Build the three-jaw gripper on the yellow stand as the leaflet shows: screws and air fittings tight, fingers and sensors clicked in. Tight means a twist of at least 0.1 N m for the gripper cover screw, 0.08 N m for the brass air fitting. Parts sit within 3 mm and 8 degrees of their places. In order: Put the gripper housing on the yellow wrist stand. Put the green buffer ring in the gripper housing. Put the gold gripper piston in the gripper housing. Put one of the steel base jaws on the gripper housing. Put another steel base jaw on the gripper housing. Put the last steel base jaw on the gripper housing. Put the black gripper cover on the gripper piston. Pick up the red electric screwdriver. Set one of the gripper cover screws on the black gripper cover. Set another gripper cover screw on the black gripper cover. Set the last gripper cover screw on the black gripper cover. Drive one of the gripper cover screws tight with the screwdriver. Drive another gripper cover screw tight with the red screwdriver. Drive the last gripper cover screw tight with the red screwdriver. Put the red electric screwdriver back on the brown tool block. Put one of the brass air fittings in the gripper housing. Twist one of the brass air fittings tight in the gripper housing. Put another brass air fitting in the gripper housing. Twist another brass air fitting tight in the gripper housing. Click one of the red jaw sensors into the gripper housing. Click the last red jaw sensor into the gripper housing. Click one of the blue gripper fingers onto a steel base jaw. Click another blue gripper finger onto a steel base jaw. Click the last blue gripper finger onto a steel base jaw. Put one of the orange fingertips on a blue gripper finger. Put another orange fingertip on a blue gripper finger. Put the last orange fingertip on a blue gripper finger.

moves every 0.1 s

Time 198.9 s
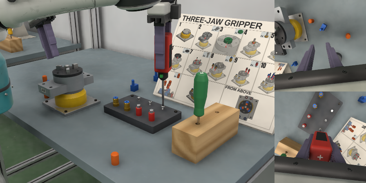C522 R519568458501600502536498593042e502508386 L421576528524594478432533566036e331518554

hold
hold
hold
hold
R500500500
hold
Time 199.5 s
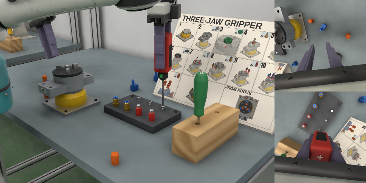C522 R518568458501600502536498593042e502508386 L421576528524594478432533566036e331518554

hold
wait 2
R500499500
R500498500
hold
R500497500
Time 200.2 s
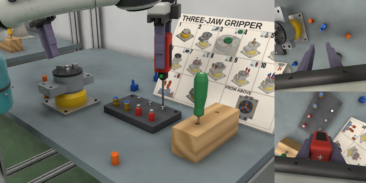C522 R519567458501600501536498593042e502508386 L421576528524594478432533566036e331518554

hold
hold
hold
hold
R499499500
